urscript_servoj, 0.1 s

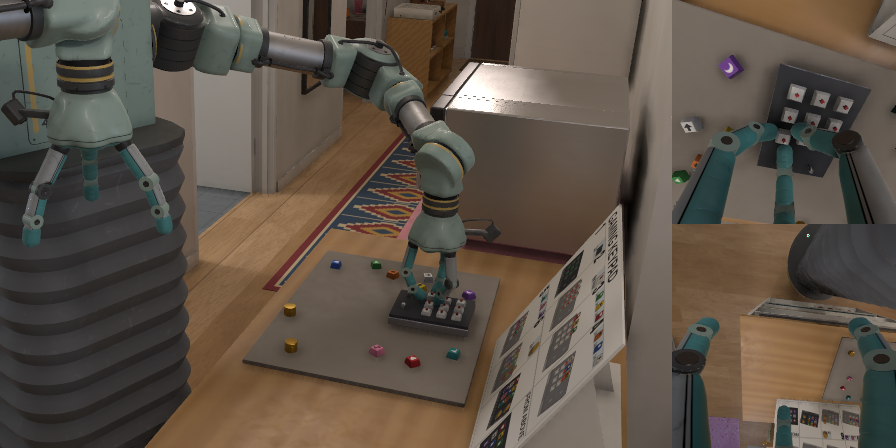R joints 109 39 -89 130 -106 111 146, 353 -144 320, 0 0 -100, 0 100 0, 142, tips 0 -82 147, 71 41 147, -71 41 147. L joints 64 65 -85 94 -127 86 -16, 450 432 43, 0 0 -100, 93 -36 0, 18, tips 0 18 146, 14 -8 146, -15 -8 146. Torso joints 502. Base. Camera 1136 -648 690, -59 71 -38, 76 65 4
servoj([1.8963, 0.6804, -1.5456, 2.2703, -1.8561, 1.9295, 2.5410]) # right
rq_move(0) # right
set_thumb([0.000, -0.082, 0.147]) # right
set_index([0.071, 0.041, 0.147]) # right
set_middle([-0.071, 0.041, 0.147]) # right
servoj([1.1257, 1.1428, -1.4869, 1.6358, -2.2142, 1.4946, -0.2794]) # left
rq_move(222) # left
set_thumb([0.000, 0.018, 0.146]) # left
set_index([0.014, -0.008, 0.146]) # left
set_middle([-0.015, -0.008, 0.146]) # left
set_torso([0.502])
set_base([0.000, 0.000, 0.0000])

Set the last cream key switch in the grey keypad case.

servoj([1.1295, 1.1416, -1.4873, 1.6353, -2.2140, 1.4993, -0.2814]) # left
rq_move(218) # left
set_thumb([0.000, 0.019, 0.147]) # left
set_index([0.015, -0.009, 0.146]) # left
set_middle([-0.016, -0.008, 0.146]) # left
set_base([0.000, 0.000, 0.0002])
